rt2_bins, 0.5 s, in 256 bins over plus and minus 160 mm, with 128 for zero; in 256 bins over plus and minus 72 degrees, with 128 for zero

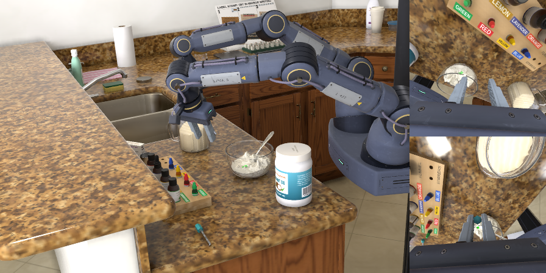R 603 -82 168, -20 22 -95, -73 -68 -1, 14. L 602 109 163, -26 -32 -91, 77 -64 1, 40. Base. Camera 650 1558 732, -3 -93 -37, -100 6 -7

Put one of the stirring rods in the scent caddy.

0 185 134 122 95 96 187 255 131 182 108 136 121 55 162 128 128 128
